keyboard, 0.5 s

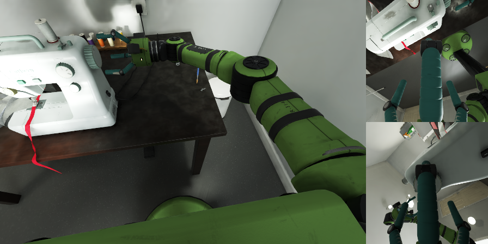R -252 297 453, -99 0 -13, 2 99 -10, 102. L -392 106 313, 0 100 0, 99 0 16, 102. Camera 549, 0 83 55, 100 0 0

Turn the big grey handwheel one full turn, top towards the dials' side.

R> a23 f1 s3 x10
